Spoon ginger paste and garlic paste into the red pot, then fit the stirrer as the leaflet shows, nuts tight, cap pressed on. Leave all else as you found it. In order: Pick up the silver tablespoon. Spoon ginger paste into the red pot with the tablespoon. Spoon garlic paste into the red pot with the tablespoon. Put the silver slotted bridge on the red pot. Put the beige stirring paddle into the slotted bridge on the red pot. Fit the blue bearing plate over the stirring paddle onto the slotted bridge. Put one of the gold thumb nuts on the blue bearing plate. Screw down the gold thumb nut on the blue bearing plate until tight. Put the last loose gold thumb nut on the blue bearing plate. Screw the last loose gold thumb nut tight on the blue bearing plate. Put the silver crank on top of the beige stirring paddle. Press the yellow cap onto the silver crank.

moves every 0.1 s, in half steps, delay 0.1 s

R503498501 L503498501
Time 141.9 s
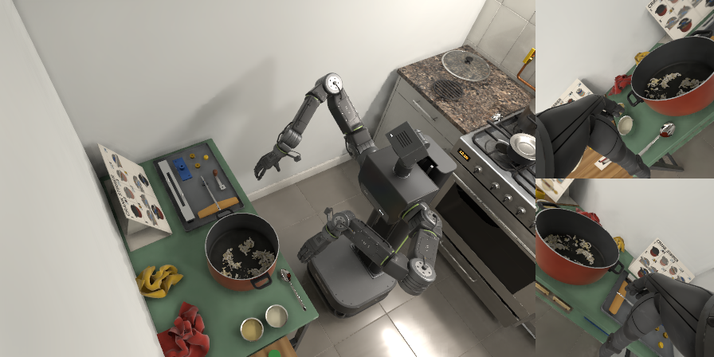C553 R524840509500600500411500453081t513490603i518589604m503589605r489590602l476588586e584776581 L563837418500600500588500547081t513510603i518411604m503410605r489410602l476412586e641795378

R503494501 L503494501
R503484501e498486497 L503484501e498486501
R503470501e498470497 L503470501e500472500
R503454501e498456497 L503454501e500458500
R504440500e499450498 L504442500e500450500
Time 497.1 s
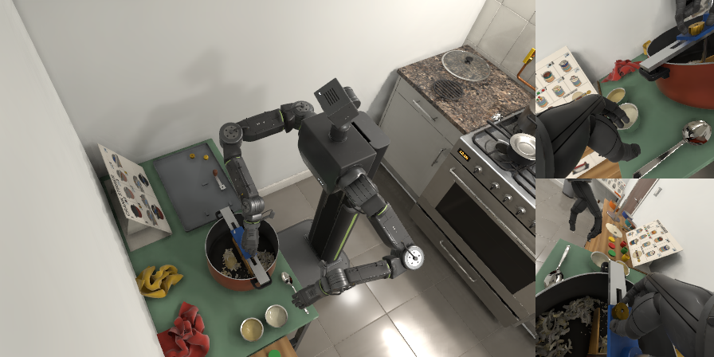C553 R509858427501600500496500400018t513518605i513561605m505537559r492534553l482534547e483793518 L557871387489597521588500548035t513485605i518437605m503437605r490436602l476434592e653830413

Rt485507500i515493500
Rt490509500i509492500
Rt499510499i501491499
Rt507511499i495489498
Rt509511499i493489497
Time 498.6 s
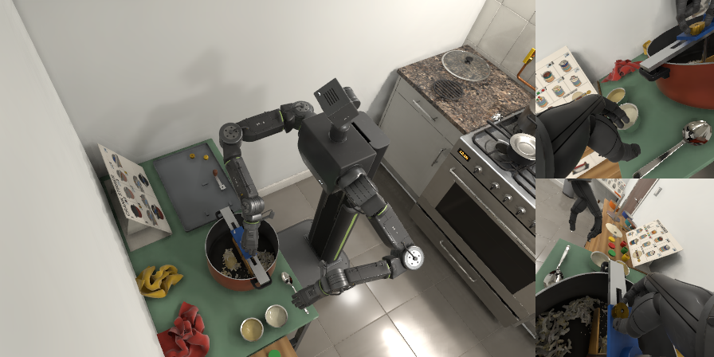C553 R509858427501600500496500400011t511523604i513556605m505537559r492534553l482534547e483793518 L556871387489597521588500548035t513485605i518437605m503437605r490436602l476434592e653830413

Rt502495500i498505500
Rt500495500i499505500
Rt495497500i505503500
Rt488501500i512498500
Rt484506500i515494500
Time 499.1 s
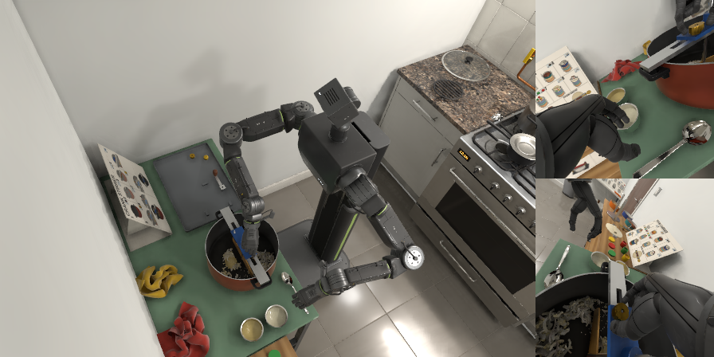C553 R509858427501600500496500400019t511518604i515562605m505537559r492534553l482534547e483793518 L557871387489597521588500548035t513485605i518437605m503437605r490436602l476434592e653830413

Rt487508500i511492500
Rt495509500i504492500
Rt504511500i497490499
Rt509511499i494489497
Rt510507500i495493498
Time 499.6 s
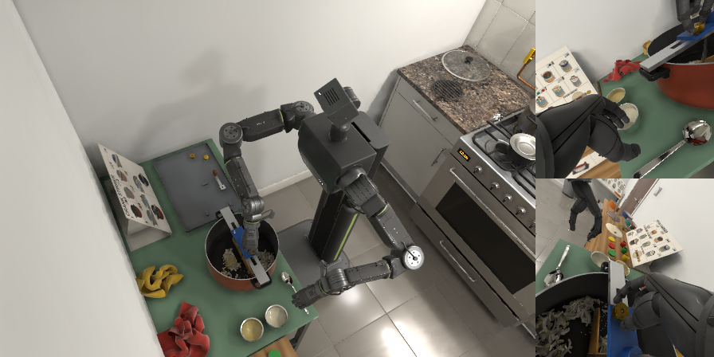C553 R509858427501600500496500400003t498528605i526550605m505537559r492534553l482534547e483793518 L556871387489597521588500548035t513485605i518437605m503437605r490436602l476434592e653830413

hold
Ri496494498
Rt509506499i495494498
Rt509506498
Rt510506498i495494497
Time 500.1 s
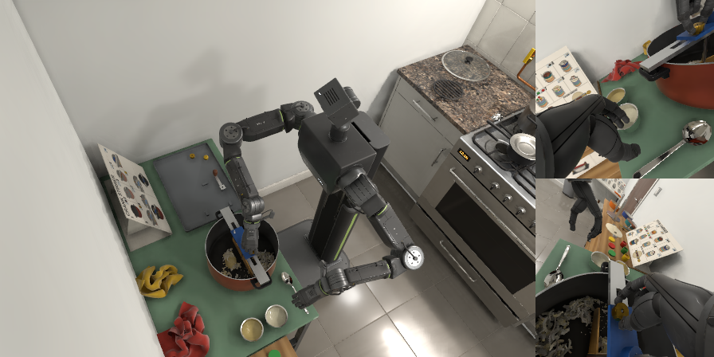C553 R509858427501600500496500400005t501527605i524552605m505537559r492534553l482534547e483793518 L557871387489597521588500548035t513485605i518437605m503437605r490436602l476434592e653830413

Ri495494497
Rt509508498i495494497
Ri495493497
Rt501499500i498502500
Rt499496500i500504500
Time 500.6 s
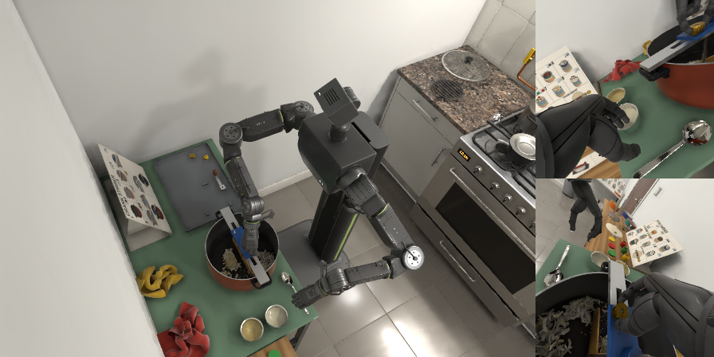C553 R509858427501600500496500400010t507524605i518555605m505537559r492534553l482534547e483793518 L556871387489597521588500548035t513485605i518437605m503437605r490436602l476434592e653830413

Rt498495500i502505500
Rt497497500i503503500
Rt494501500i506499500
Rt492504500i508496500
Rt492506500i508494500
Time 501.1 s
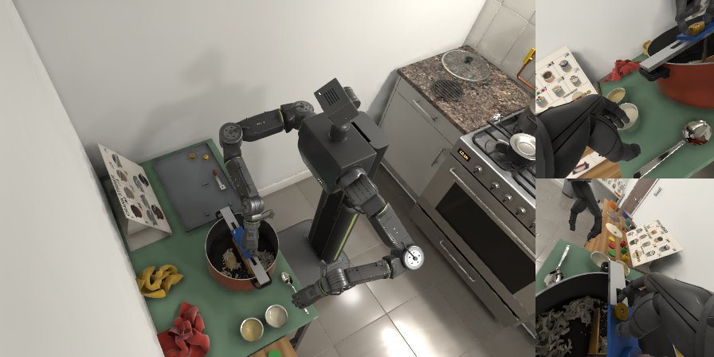C553 R509858427501600500496500400016t502520605i523559605m505537559r492534553l482534547e483793518 L556871387489597521588500548035t513485605i518437605m503437605r490436602l476434592e653830413

Rt497507500i504494500
Rt503509500i498492499
Rt508511499i493490498
Rt509510499i493490497
Rt509506499i495494498
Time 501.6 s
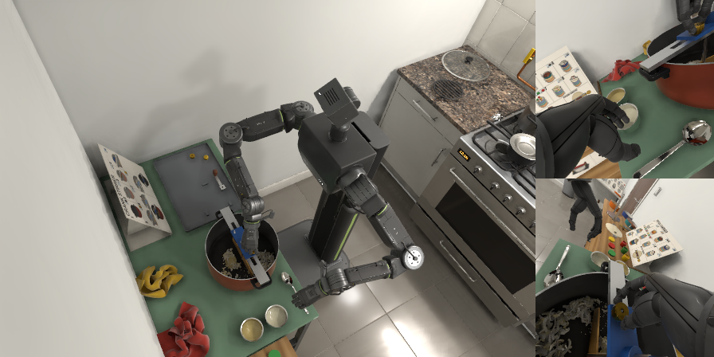C553 R509858427501600500496500400002t498529605i526550605m505537559r492534553l482534547e483793518 L556871387489597521588500548035t513485605i518437605m503437605r490436602l476434592e653830413

Rt509505500
hold
Ri497494498
hold
Rt508506499i497494498
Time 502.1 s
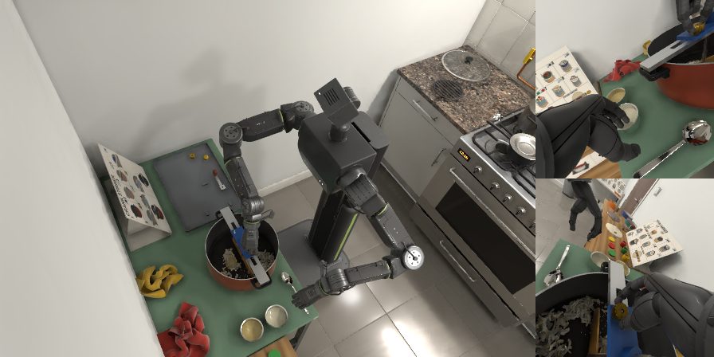C553 R509858427501600500496500400004t501527605i524551605m505537559r492534553l482534547e483793518 L556871387489597521588500548035t513485605i518437605m503437605r490436602l476434592e653830413

hold
hold
hold
Rt503506499i498495498
Rt498500500i501501500
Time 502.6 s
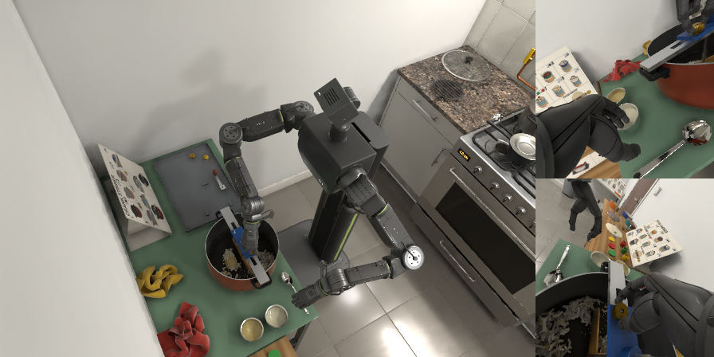C553 R509858427501600500496500400005t502527604i524552605m505537559r492534553l482534547e483793518 L556871387489597521588500548035t513485605i518437605m503437605r490436602l476434592e653830413

Rt496496500i503505500
Rt498495500i501505500
Rt504494500i497506500
Rt510494500i491506500
Rt512495500i488505500
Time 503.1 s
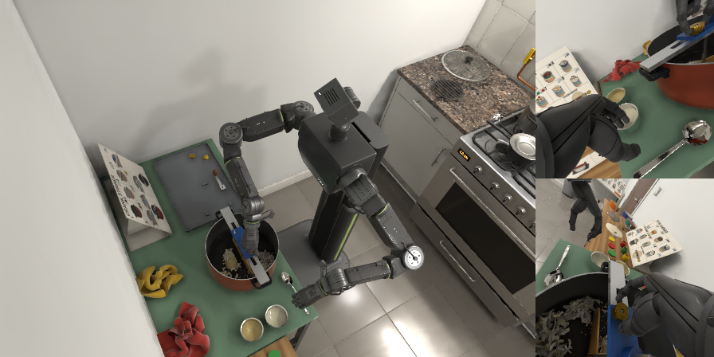C553 R509858427501600500496500400014t501521604i524558605m505537559r492534553l482534547e483793518 L557871387489597521588500548035t513485605i518437605m503437605r490436602l476434592e653830413

Rt499501500i501499500
Rt501499500i498500500m500500502r500500501l500500501
Rt504499500i497500500m500499503r500500502l500500502
hold
Ri496501500r500500502l500499503
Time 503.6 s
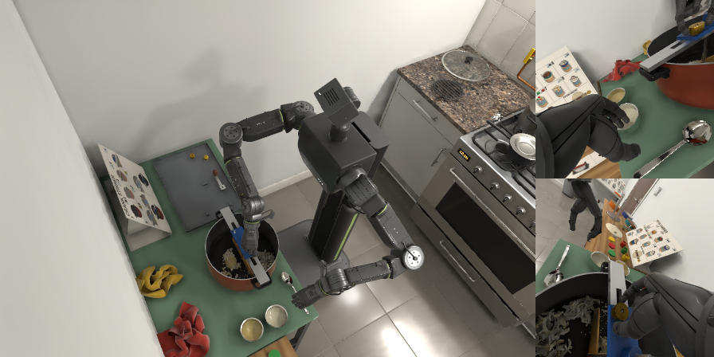C553 R509858427501600500496500400018t510518605i515561605m505537561r492534554l482534548e483793518 L556871387489597521588500548035t513485605i518437605m503437605r490436602l476434592e653830413

Rl500499502
hold
hold
hold
hold
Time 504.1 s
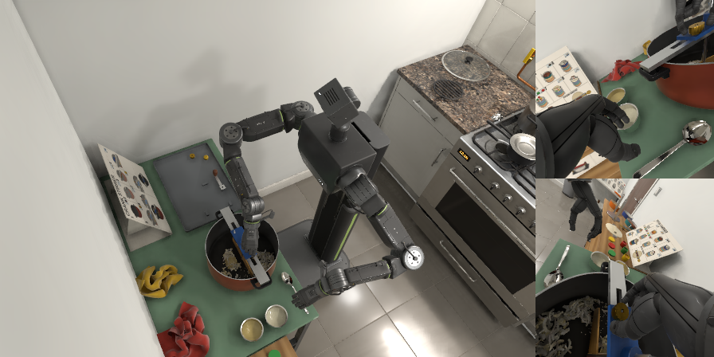C553 R509858427501600500496500400019t513518605i513562605m505536562r492534555l482533550e483793518 L556871387489597521588500548035t513485605i518437605m503437605r490436602l476434592e653830413

hold
hold
hold
hold
hold
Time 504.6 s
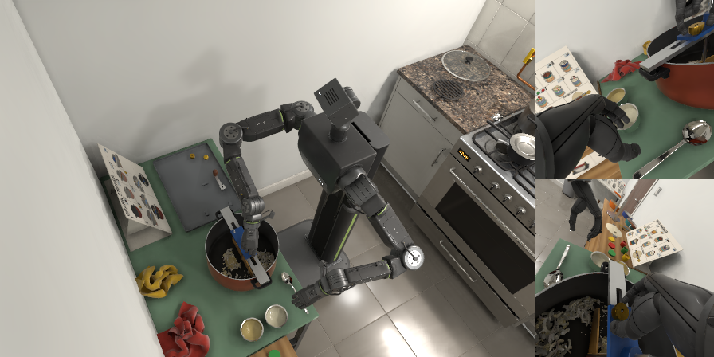C553 R509858427501600500496500400019t513518605i513562605m505536562r492534555l482533550e483793518 L556871387489597521588500548035t513485605i518437605m503437605r490436602l476434592e653830413

Rt500505500i500496500
Ri500495500
Rt500505500
Rt500505500i500495500
Rt500503499i500496499
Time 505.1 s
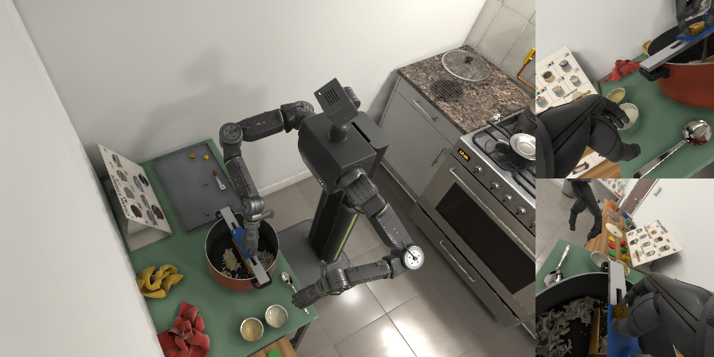C553 R509858427501600500496500400013t513521605i513559606m505536562r492534555l482533550e483793518 L556871387489597521588500548035t513485605i518437605m503437605r490436602l476434592e653830413

Rt500506498i500494498m500500498r500500498l500500498
Ri501494498m500500497
Rt500508498i501492498r500500497l501500498
Rm500500497l501500498
Rm500500497r500500498
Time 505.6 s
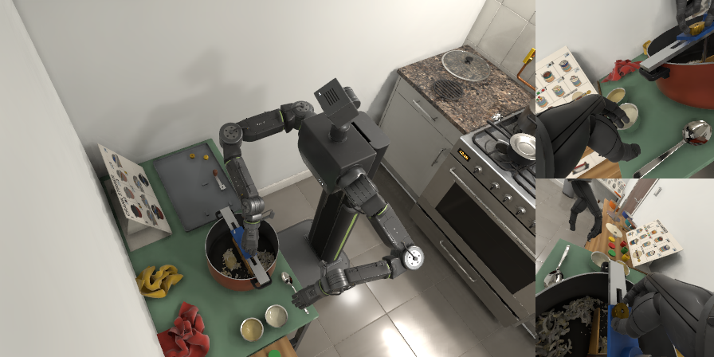C553 R509858427501600500496500400012t513522604i513557605m505536559r492534553l482533548e483793518 L556871387489597521588500548035t513485605i518437605m503437605r490436602l476434592e653830413

Rr500500498l500500498
Rm500500498r500500498l500500498
Rt501509499i501492499m500501498r499500498
Rr499501498l500501499
Rt500509498m500501498l500501499
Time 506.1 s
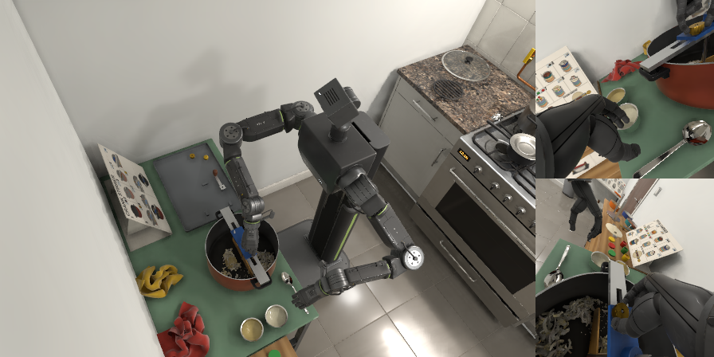C553 R509858427501600500496500400012t513522605i513557605m505537555r492534550l482533545e483793518 L556871387489597521588500548035t513485605i518437605m503437605r490436602l476434592e653830413

Ri501491498
Rr500501499l500501499
Rr500501498
Rt500509498l500501499
Ri501490498m500500499
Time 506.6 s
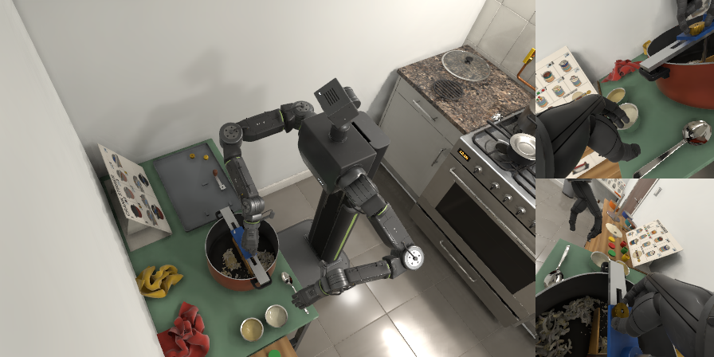C553 R509858427501600500496500400012t513523605i513557606m505537554r491535548l482535544e483793518 L557871387489597521588500548035t513485605i518437605m503437605r490436602l476434592e653830413

Rt500510498r500501499
hold
hold
hold
Rt501506499i501494499m500500501r500500501l500500501
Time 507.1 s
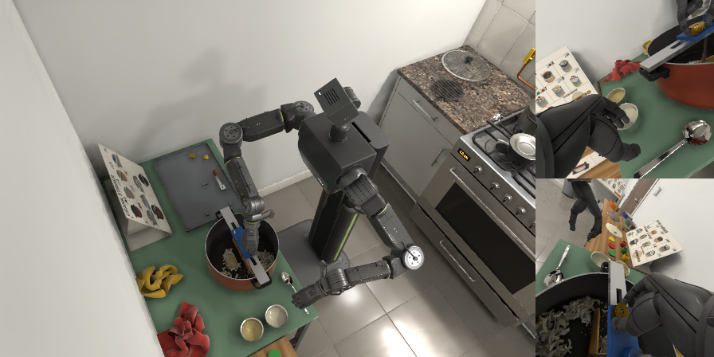C553 R509858427501600500496500400012t513523605i513557606m505537553r492536547l482535543e483793518 L557871387489597521588500548035t513485605i518437605m503437605r490436602l476434592e653830413

Rt500497500i500503500m500500502
Rt499495500i501505500r500499502l500499502
Rt494497500i505503500m500500502r500499502
Rt488501500i511499500m500500502
Rt486506500i514494500r500500502l501500501
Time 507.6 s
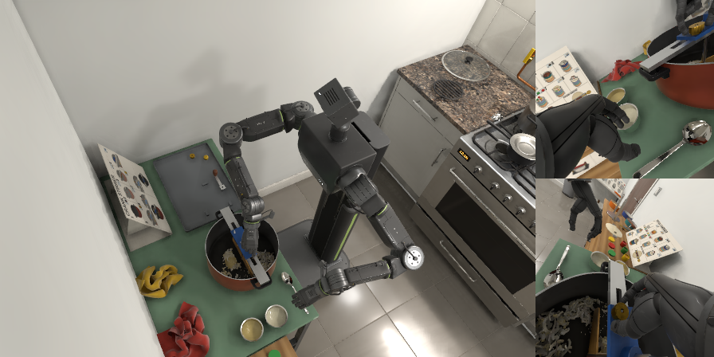C553 R509858427501600500496500400018t510519605i516561606m505537555r492535550l482534545e483793518 L556871387489597521588500548035t513485605i518437605m503437605r490436602l476434592e653830413

Rt489508500i511492500m500500502l501500501
Rt497509499i504492499
Rt504510499i496491498l500500501
Rt508511499i493489497m500500501
Rt509507500i494493498r500500501l500500501
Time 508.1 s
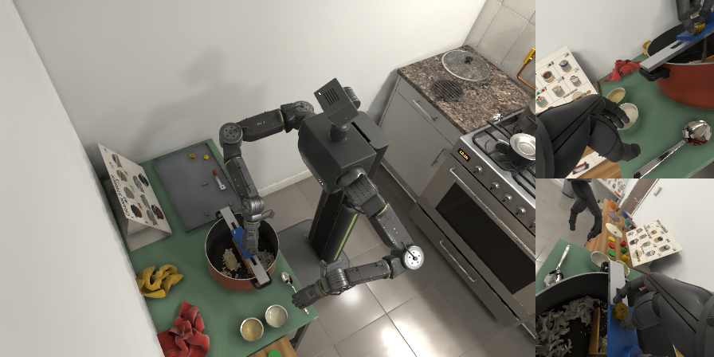C553 R509858427501600500496500400003t499528605i526551605m505537558r492535551l482534546e483793518 L556871387489597521588500548035t513485605i518437605m503437605r490436602l476434592e653830413

Rt509506500
Rt510506500i495494498
Rt511506499i495494498
Rt512506498i494494497
Rt512507497i493494497
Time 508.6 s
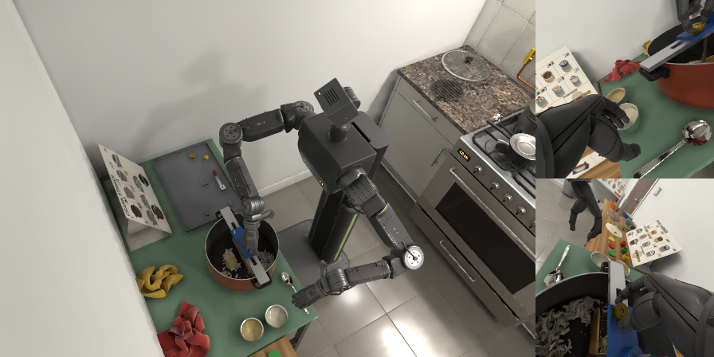C553 R509858427501600500496500400006t502526605i523553606m505537558r492535552l482534547e483793518 L556871387489597521588500548035t513485605i518437605m503437605r490436602l476434592e653830413

Rt512508497i493493497
Ri494491498
Rt509511498m500500501
Rt505500500i497501500
Rt504497500i498504500
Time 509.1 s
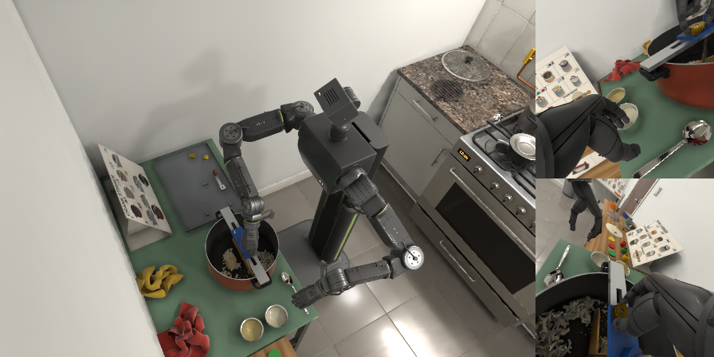C553 R509858427501600500496500400012t511523605i513557606m505537559r492535552l482534547e483793518 L556871387489597521588500548035t513485605i518437605m503437605r490436602l476434592e653830413

Rt503495500i499505500
Rt498496500i503503500
Rt490499500i509500500
Rt485504500i514496500
Rt485508500i514493500
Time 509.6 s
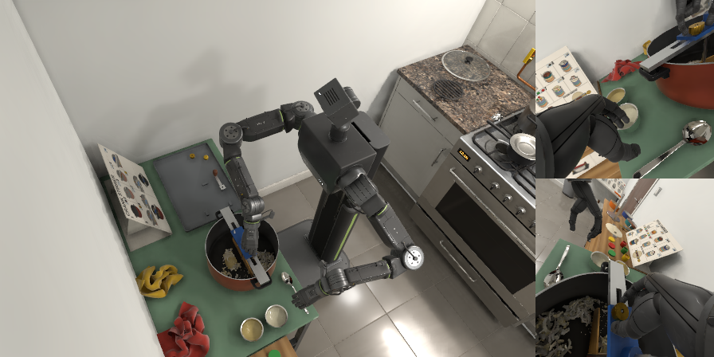C553 R509858427501600500496500400018t508518605i518561606m505537559r492535552l482534547e483793518 L556871387489597521588500548035t513485605i518437605m503437605r490436602l476434592e653830413

Rt492509499i507492499
Rt501510500i500491499
Rt507511500i494489498
Rt509510500i494490498
Rt509507500i495494498
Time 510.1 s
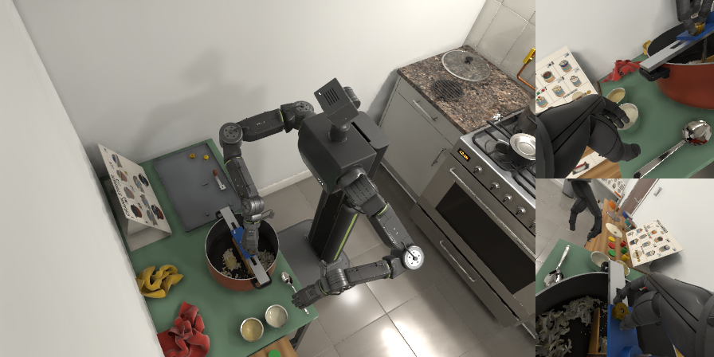C553 R509858427501600500496500400003t499528605i526550606m505537559r492535552l482534547e483793518 L556871387489597521588500548035t513485605i518437605m503437605r490436602l476434592e653830413

R501500502t509506500
Rt510506499i495494497
Ri495494498
Rt511507498i494495497
Rt511507498i494494498
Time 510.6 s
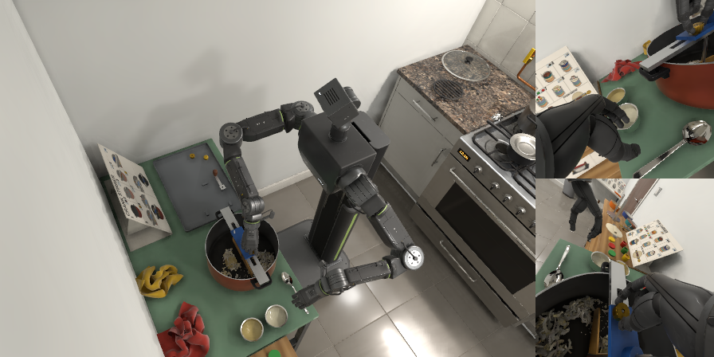C553 R509858427501600500496500400006t502526605i523552606m505537559r492535552l482534547e483793518 L557871387489597521588500548035t513485605i518437605m503437605r490436602l476434592e653830413

Rt511508498i494494498
Rt510508498
hold
Rt504496500i499504500
Rt500493500i500507500
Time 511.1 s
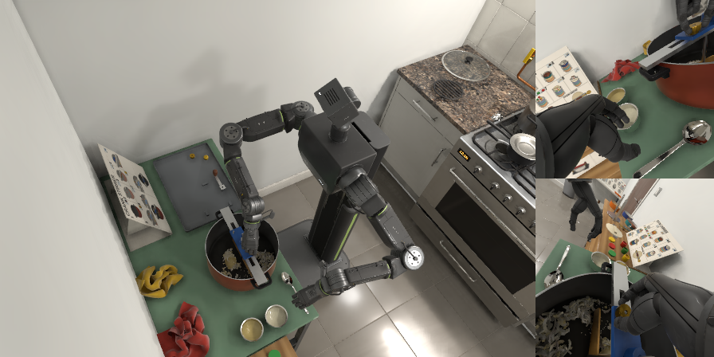C553 R510858427501600500496500400008t510525605i517555606m505537559r492535552l482534547e483793518 L557871387489597521588500548035t513485605i518437605m503437605r490436602l476434592e653830413

Rt497493500i501506500
Rt493497500i505502500
Rt490502500i509497500
Rt489506500i511494500
Rt493508500i508493500
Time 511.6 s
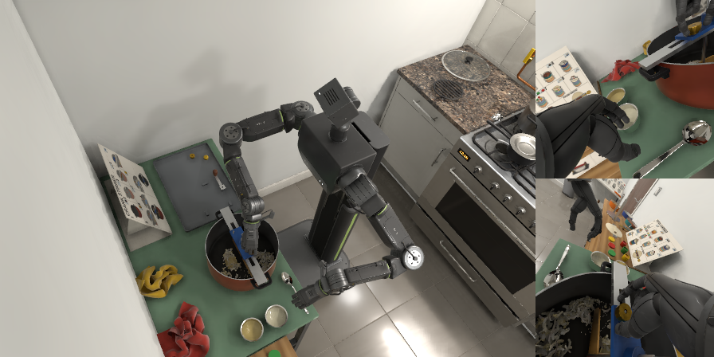C553 R509858427501600500496500400016t502520605i523559606m505537559r492535552l482534547e483793518 L556871387489597521588500548035t513485605i518437605m503437605r490436602l476434592e653830413

Rt499509500i501492499
Rt506511500i495490498
Rt509511499i493489497
Rt510507500i495493498
Ri497496499
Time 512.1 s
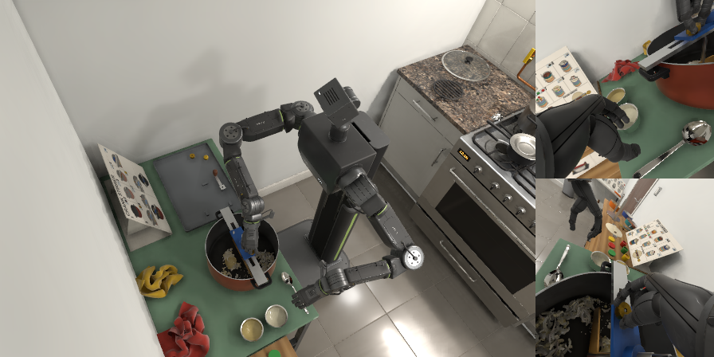C553 R509858427501600500496500400001t501529605i524547605m505537559r492535552l482534547e483793518 L556871387489597521588500548035t513485605i518437605m503437605r490436602l476434592e653830413

Ri497497499
hold
Rt507506499
Ri497497499
hold
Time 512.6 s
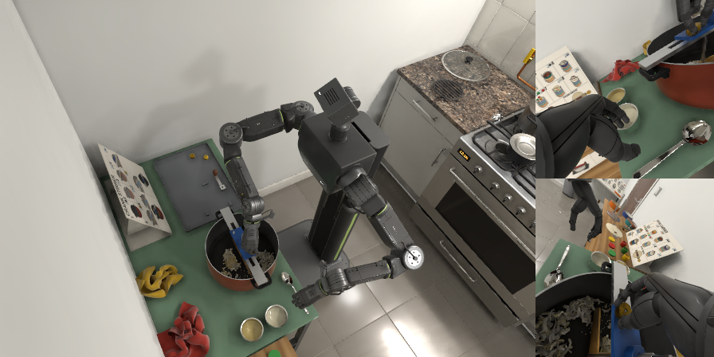C553 R509858427501600500496500400003t503527605i523548605m505537559r492535552l482534547e483793518 L557871387489597521588500548035t513485605i518437605m503437605r490436602l476434592e653830413

hold
Rt507507499i498497499
Rt498499500i501506501
Rt494495499i504509501
Rt493495499
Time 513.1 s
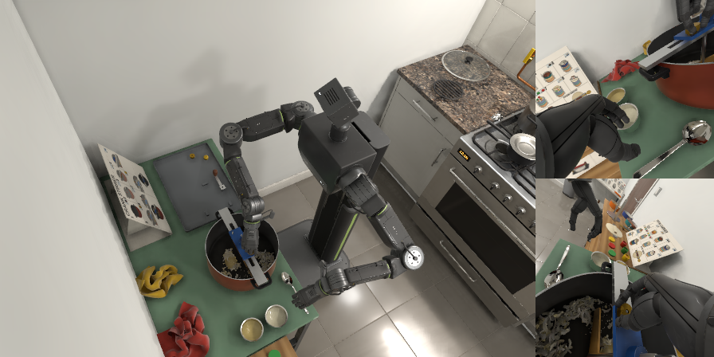C553 R509858427501600500496500400005t506526606i521551605m505537559r492535552l482534547e483793518 L556871387489597521588500548035t513485605i518437605m503437605r490436602l476434592e653830413

Rt495497499i504504500
Rt496500500i504500500
Rt496502500i504498500
Rt496503500
Rt500505500i500496500
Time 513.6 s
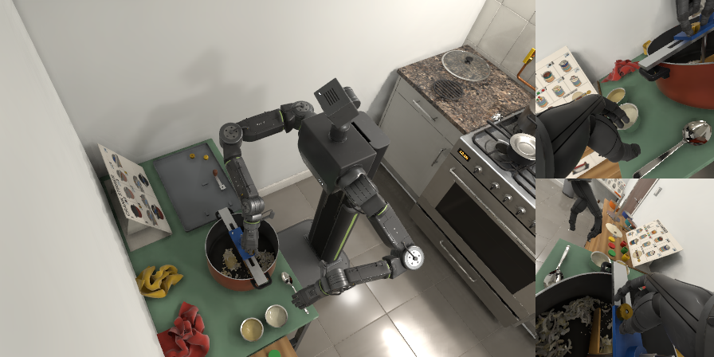C553 R509858427501600500496500400010t497523605i528555606m505537559r492535552l482534547e483793518 L556871387489597521588500548035t513485605i518437605m503437605r490436602l476434592e653830413

Rt505508500i496492499
Rt509511500i493489498
Rt510507500
hold
Ri498498499
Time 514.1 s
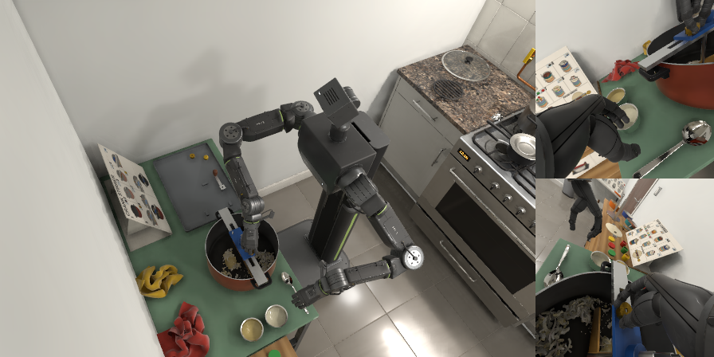C553 R509858427501600500496500400000t502529605i523546605m505537559r492535552l482534547e483793518 L556871387489597521588500548035t513485605i518437605m503437605r490436602l476434592e653830413

hold
hold
Rt506506499
hold
hold
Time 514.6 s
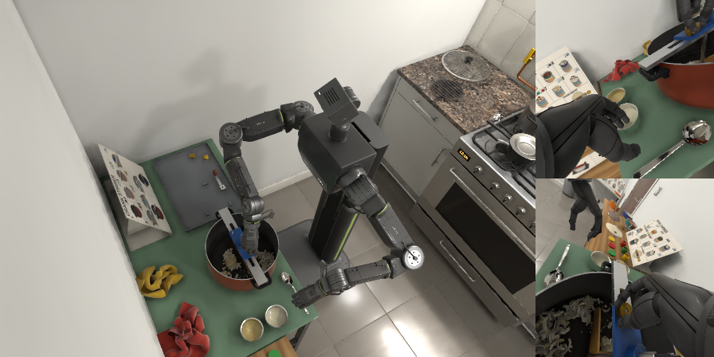C553 R509858427501600500496500400001t503528605i522546605m505537559r492535552l482534547e483793518 L556871387489597521588500548035t513485605i518437605m503437605r490436602l476434592e653830413

Ri499498499
Rt503508499i499497499
Rt499504499i501501500
Rt493499499i504507501
Rt492496499i506509501
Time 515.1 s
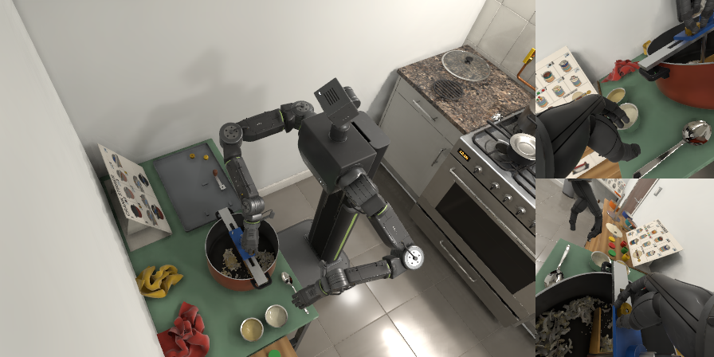C553 R509858427501600500496500400002t505527605i523547605m505537559r492535552l482534547e483793518 L557871387489597521588500548035t513485605i518437605m503437605r490436602l476434592e653830413

Rt495495499i502510501
Rt503493500i496508501
Rt510493500i489507500
Rt513495500i488505500
Rt499501500i501500500
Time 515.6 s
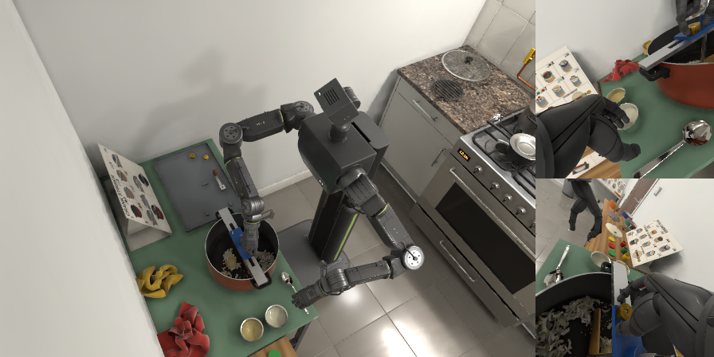C553 R509858427501600500496500400017t506520605i519560606m505537559r492535552l482534547e483793518 L556871387489597521588500548035t513485605i518437605m503437605r490436602l476434592e653830413

Rt502499500i497500500m500499502r500500501l500500501
Rt503499499i497500499m500499503r500500502
Ri494501499l500500501
Rl500500501
Rr500498502l500499502
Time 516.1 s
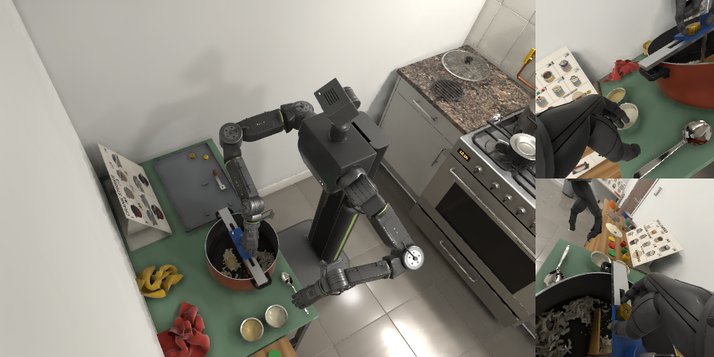C553 R509858427501600500496500400018t512518604i514561605m505536562r492535554l482534548e483793518 L556871387489597521588500548035t513485605i518437605m503437605r490436602l476434592e653830413

hold
Rr500499501
hold
hold
R497486502
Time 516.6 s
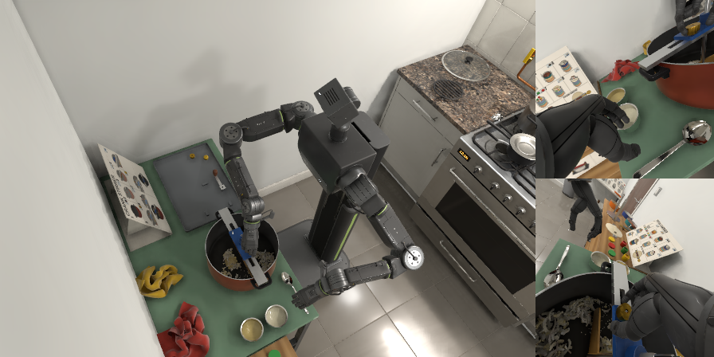C553 R509858427501600500496500400019t512518604i513562605m505536562r492534555l482533550e483793518 L556871387489597521588500548035t513485605i518437605m503437605r490436602l476434592e653830413

R493474500500504500500
R490468499500516500500
R493472500500528500500
R497478502500540500500
R498484501501546502500
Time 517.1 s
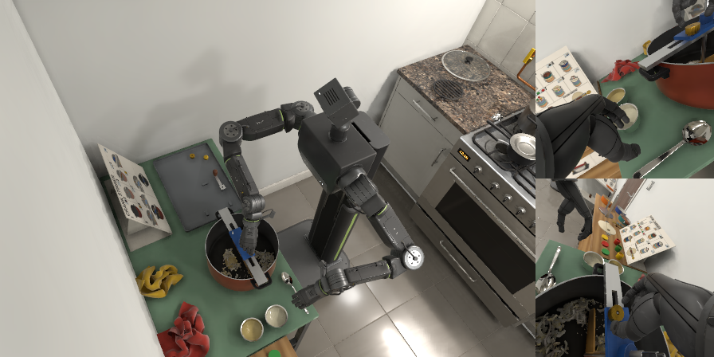C553 R508853427501600500486500401019t512518604i513562605m505536562r492534555l482533550e483791518 L556871387489597521588500548035t513485605i518437605m503437605r490436602l476434592e653830413

R501486502501548502500e510496478
R501486502499546503500e510496478
R502490503498532501500e507494484
R502494503498518501500e504498491
R502496503500506500500
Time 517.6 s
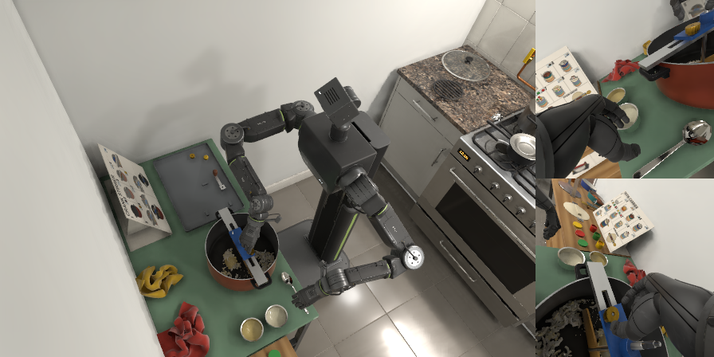C553 R508851427500600500457500410019t512518604i513562605m505536562r492534555l482533550e485791515 L557871387489597521588500548035t513485605i518437605m503437605r490436602l476434592e653830413

hold
hold
hold
hold
hold
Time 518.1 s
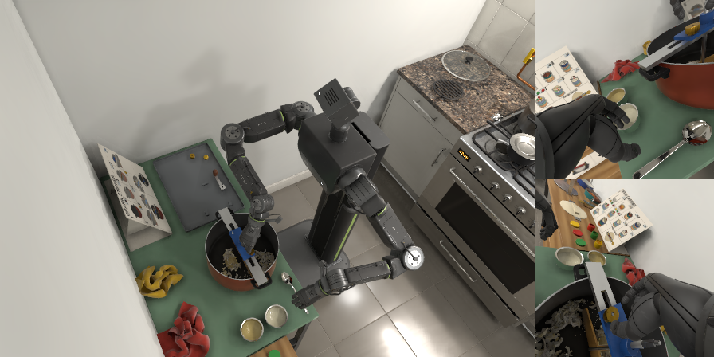C553 R508851427500600500455500411019t512518604i513562605m505536562r492534555l482533550e485790514 L556871387489597521588500548035t513485605i518437605m503437605r490436602l476434592e653831413

hold
Rt500498501i500502501m500500502
Rt500491502i501508502m500499511
Rt501485501i503516501m499512530
Rt501478499i505520499m499539540
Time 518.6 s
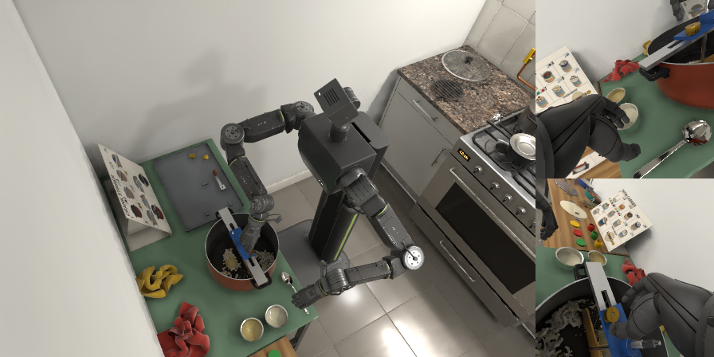C553 R508851427500600500455500411026t512513605i513567607m505535569r492534555l482533550e485790514 L556871387489597521588500548035t513485605i518437605m503437605r490436602l476434592e653831413

Rt501482498i505519497m500551530
Ri504512498m501542513
Rt500493499m501519502
Rt500496499m501508500
hold
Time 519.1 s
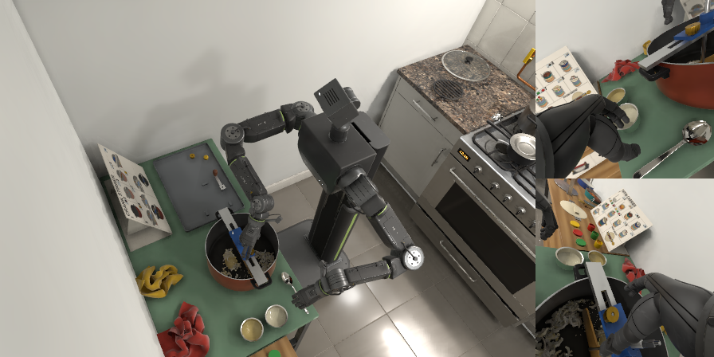C553 R508851427500600500455500411081t513491604i519589604m505587606r492534555l482533550e485790514 L556871387489597521588500548035t513485605i518437605m503437605r490436602l476434592e653831413

hold
hold
Rt500503501i500499500m500498499
Rt500509502i500493501m500493500
Rt500513502i500488501m500489500
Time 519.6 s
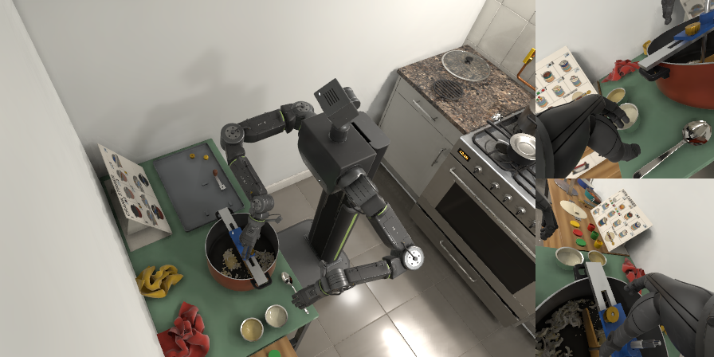C553 R508851427500600500455500411081t513491603i520588605m505588605r492534555l482533550e485790514 L556871387489597521588500548035t513485605i518437605m503437605r490436602l476434592e653831413

Rt500511501i500487501m500488500
Ri500488500m500489500
Ri500489500m500488500
Rt500502499m500493500
Rt499502498m500495500
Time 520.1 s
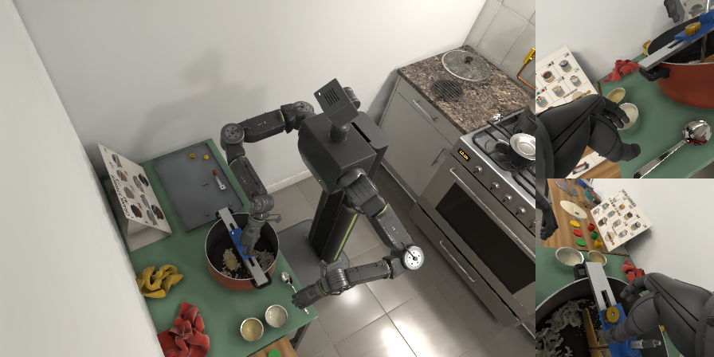C553 R508851427500600500455500411052t513505606i519569606m505570606r492534555l482533550e485790514 L556871387489597521588500548035t513485605i518437605m503437605r490436602l476434592e653831413

Rt500506499m500497500
Rt500502500m500499500
Rt500503500i500496499m500496499l501500499
Rt500502500i500499500m500499500l501500500
Rt500503500
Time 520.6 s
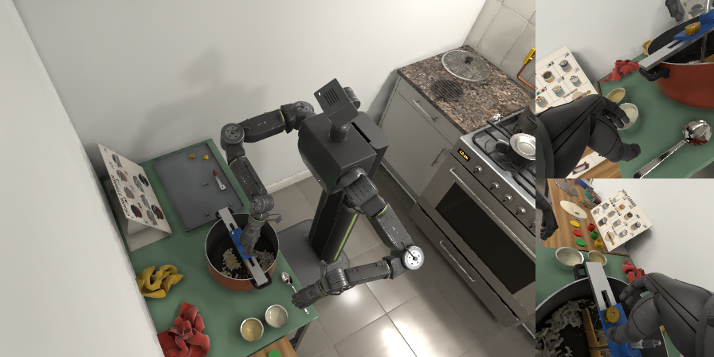C553 R508851427500600500455500411044t513508605i519565605m505566605r492534555l482533550e485790514 L556871387489597521588500548035t513485605i518437605m503437605r490436602l476434592e653831413

Rt500501500m500500501
R501500502t500505499i500498499m500497499r500500499
R501506502t500500499i501500500m500500499r500500501
R501512502t500502500i500501500m500501500r500500501
R499518503
